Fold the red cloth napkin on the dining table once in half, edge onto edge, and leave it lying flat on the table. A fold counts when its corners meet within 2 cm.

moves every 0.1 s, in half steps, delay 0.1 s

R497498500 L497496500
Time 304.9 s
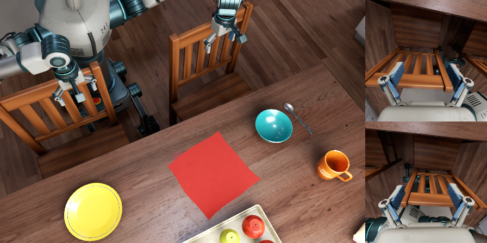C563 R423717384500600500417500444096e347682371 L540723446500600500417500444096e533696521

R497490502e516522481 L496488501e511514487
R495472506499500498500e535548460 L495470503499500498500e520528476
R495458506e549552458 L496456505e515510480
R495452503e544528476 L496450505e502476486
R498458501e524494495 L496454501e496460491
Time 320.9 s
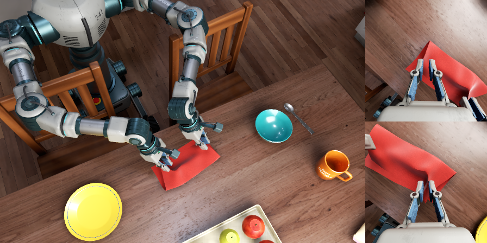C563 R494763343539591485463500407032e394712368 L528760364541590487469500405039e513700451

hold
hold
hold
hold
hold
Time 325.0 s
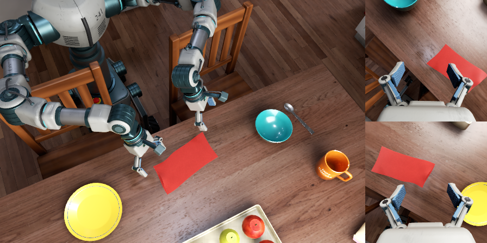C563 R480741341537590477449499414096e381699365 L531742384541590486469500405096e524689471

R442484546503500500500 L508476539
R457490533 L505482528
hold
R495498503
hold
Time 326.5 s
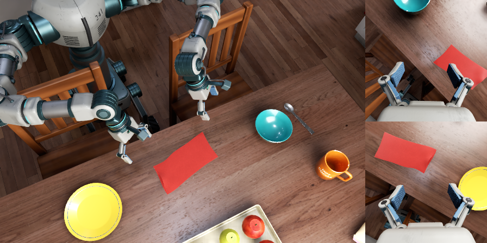C563 R472739348537590478449500414096e373697363 L532738390541590487469500405096e526688476

hold
hold
hold
hold
hold
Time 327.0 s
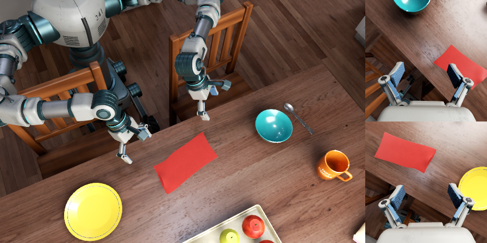C563 R472739348537590478449500414096e373697363 L532738390541590487469500405096e526688476

done
